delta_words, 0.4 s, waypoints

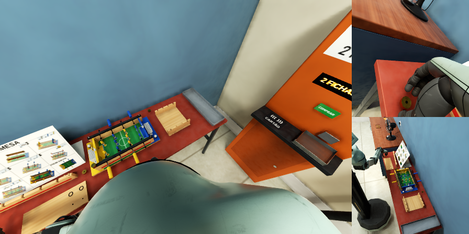R -796 782 -148, 0 100 0, -98 0 22, 42, tips 20 24 149, 30 85 150, 8 86 150, -13 48 79. Base. Head -23 54. Camera 815, 0 80 59, 100 0 0

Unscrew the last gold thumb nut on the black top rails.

R up 2 tipaway 0 close 2t500503501i501500500m500500500r500500501 B500500500
